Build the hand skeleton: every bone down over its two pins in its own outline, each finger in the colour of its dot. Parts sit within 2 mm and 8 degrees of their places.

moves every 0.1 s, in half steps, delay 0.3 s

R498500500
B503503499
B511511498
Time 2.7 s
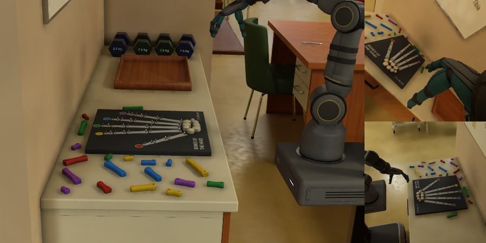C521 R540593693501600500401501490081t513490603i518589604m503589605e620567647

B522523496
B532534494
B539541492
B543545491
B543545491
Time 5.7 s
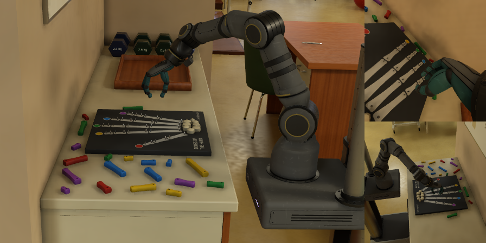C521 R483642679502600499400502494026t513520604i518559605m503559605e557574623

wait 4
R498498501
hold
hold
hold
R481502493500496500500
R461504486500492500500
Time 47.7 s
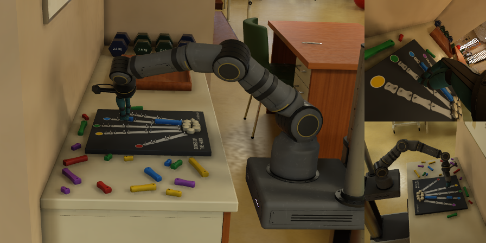C521 R459653654500600504502496600000t510539603i518539604m503542605e533591602

R496510501501498502500
hold
R500500500
hold
hold
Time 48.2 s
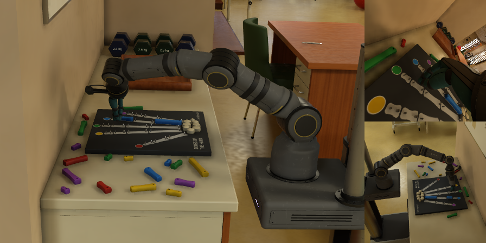C521 R454656660500600504502496600000t510539603i518539604m503542605e529597606

R506494484t504512494i499493496m501496497
R511486464500498500500t503498499i500506500m500506499
R518480437500494500500t502481502i500519502m500516501
R524478419500492500500t502476502i500522501m500519501
R528480403500492500500i499519501m500516501
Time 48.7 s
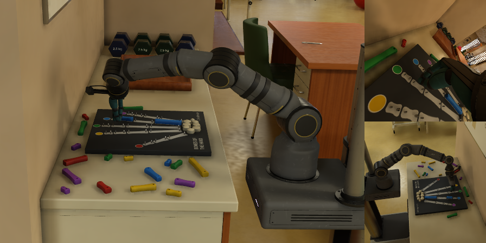C521 R454656659499600504501496600000t511539603i519539604m503543605e529597606

R532482394499492498500t500488500
R530484388499490498500t500495500
R530486386499490498500
R528488387500490500500
R528492387500490500500
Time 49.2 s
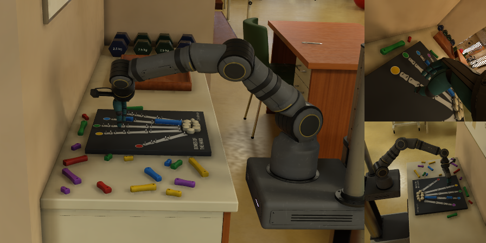C521 R459652640499600504495496600035t513516604i518563606m503563606e537589597

R530496386502490499500
R530500386501490498500
R530500386499490498500
R530500388499490498500
R532500388499490498500
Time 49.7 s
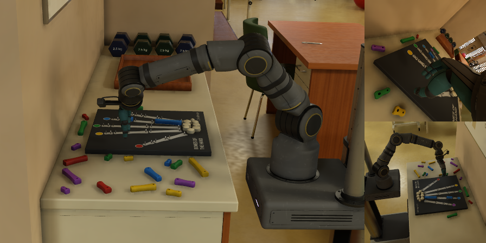C521 R466650617498600505488495599037t513514605i518564606m503564606e546583589

R532502386500490500500
R532506386500490500500
R532510388500490500500
R530514388499490498500
R528516389499490498500
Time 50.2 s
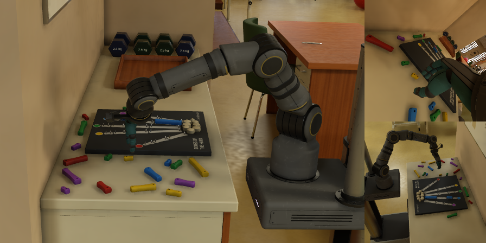C521 R472650593498600505480495598037t513514605i518564606m503564606e553582582

R527516393500492500500
R527516400500492500500
R523516417500492500500
R518514437
R509510464
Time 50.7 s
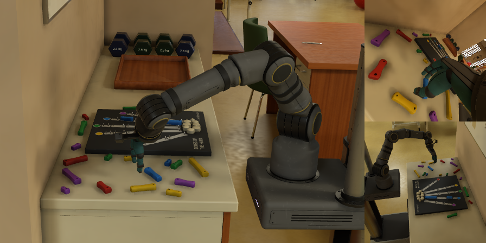C521 R478653571498600505474495596037t513514605i518564606m503564606e556584575

R504506484
R501502498
hold
hold
hold
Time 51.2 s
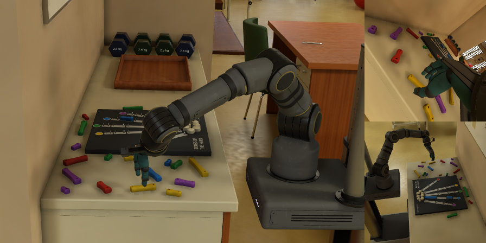C521 R482655559498600505471494595037t513514605i518564606m503564606e557588571

hold
R496504509t500503500i500497500m500497500
R494508516t500508499i500495499m500497499
R493514520t500504500i500497500m500497500
R493516519t500504499i500497499m500498499
R495522514t501509498i500493498m500496499
R498524509t500501500i500498500m500499500
R499524504t500507499i500495500m500498500
